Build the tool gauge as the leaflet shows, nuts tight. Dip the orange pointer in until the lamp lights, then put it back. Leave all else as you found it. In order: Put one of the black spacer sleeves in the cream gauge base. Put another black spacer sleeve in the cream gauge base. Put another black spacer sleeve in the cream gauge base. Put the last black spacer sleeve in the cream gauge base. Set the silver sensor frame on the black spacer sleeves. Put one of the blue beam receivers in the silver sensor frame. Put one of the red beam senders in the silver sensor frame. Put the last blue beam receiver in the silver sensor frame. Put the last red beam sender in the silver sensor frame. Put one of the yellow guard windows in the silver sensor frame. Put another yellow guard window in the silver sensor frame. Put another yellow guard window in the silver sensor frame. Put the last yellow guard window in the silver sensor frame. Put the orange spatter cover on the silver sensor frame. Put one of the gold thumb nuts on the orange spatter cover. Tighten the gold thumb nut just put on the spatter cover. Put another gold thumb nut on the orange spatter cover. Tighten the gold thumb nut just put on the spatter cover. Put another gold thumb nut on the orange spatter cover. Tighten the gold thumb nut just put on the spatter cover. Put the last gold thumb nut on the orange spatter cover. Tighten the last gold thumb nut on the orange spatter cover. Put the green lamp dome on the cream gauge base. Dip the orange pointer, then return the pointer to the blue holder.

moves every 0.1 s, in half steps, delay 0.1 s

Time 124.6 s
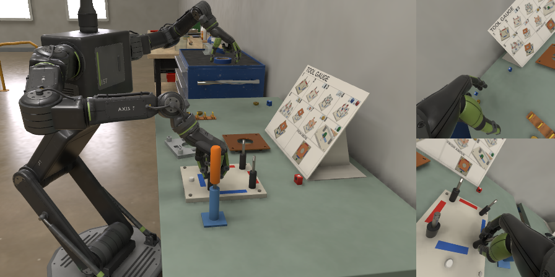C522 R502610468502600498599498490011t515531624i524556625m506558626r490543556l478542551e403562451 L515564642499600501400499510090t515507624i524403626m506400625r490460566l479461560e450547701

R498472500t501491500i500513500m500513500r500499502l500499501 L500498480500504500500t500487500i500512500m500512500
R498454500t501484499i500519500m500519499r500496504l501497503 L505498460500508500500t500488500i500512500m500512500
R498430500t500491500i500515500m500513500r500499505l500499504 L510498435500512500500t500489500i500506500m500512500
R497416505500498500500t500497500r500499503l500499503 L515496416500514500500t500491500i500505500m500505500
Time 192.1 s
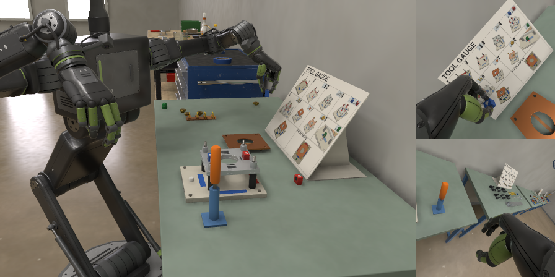C522 R446563420500600499575500434041t515519624i524575625m506575626r490540566l479539560e358547424 L551578568500600502401499517004t515468624i516443626m507455563r490458556l478458551e504546644

L465508399498536500500
L465508397498536500500
L463514395500538500500
L459512396498538500500e538472430
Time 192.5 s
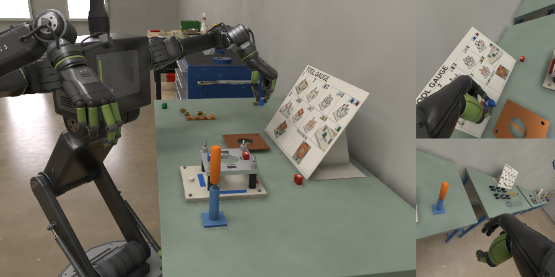C522 R446564420500600499575500434041t515519624i524575625m506575626r490540566l479539560e358546424 L544580546500600501410499544004t515468624i516443626m507455563r490458556l478458551e513539633

L457508398498536500500e534474431
L458506402498536500500e531478425
L458510404498538500500e527484424
L462510403498538498500
